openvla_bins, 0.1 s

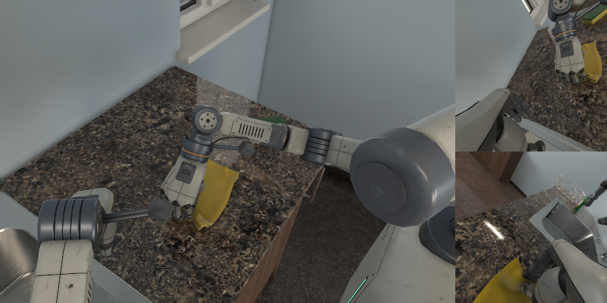R -89 142 826, -9 72 68, -37 61 -70, 1, tips 16 31 123, 21 47 125, 5 47 125, -13 47 122, -28 49 109. L -203 144 625, -8 70 71, 26 70 -67, 47, tips 15 -16 124, 21 -78 125, 4 -78 125, -13 -78 122, -28 -80 109. Camera 731, 8 -70 -71

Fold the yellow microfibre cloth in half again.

133 116 129 122 126 129 0 128 128 128 128 128 128 128 128 128 128 128 128 128 128 128 128 128 128 128 128 128 123 128 128 128 128 128 128 128 128 128 128 128 128 128 128 128
